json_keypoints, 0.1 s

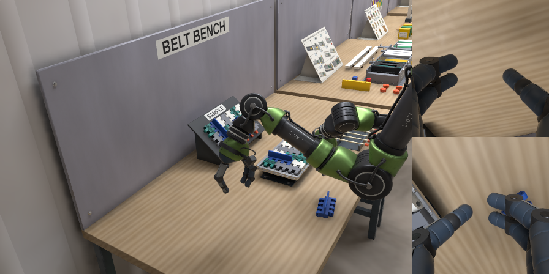R 394 -23 914, 0 -1 -100, -94 33 -1, 16, tips 0 -17 146, 12 16 146, -12 16 146. L 528 338 1021, 0 0 -100, 43 90 0, 50, tips 0 34 146, 12 -33 147, -12 -33 147. Base. Camera 36 1111 1641, 54 -71 -45, -82 -57 -8
{"right": {"points": [393.5, -21.7, 1034.3, 410.9, -29.3, 914.4, 376.6, -17.2, 914.2], "thumb": [0.0, -17.4, 145.9], "index": [11.5, 16.1, 146.5], "middle": [-11.5, 16.1, 146.4]}, "left": {"points": [527.3, 338.5, 1141.4, 542.7, 369.7, 1021.3, 512.8, 306.3, 1021.5], "thumb": [0.0, 34.2, 145.6], "index": [11.5, -33.1, 146.8], "middle": [-11.5, -33.1, 146.6]}, "base": [0.0, 0.0, 0.000]}

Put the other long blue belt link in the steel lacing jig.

{"right": {"points": [358.2, 39.9, 1026.7, 376.5, 40.6, 906.7, 340.4, 39.2, 906.7], "thumb": [0.0, -17.5, 145.8], "index": [11.5, 16.2, 146.4], "middle": [-11.5, 16.2, 146.4]}, "left": {"points": [527.2, 338.6, 1141.4, 542.6, 369.7, 1021.4, 512.7, 306.4, 1021.5], "thumb": [0.0, 34.2, 145.5], "index": [11.5, -33.2, 146.7], "middle": [-11.5, -33.2, 146.5]}, "base": [-0.1, 0.1, 0.000]}
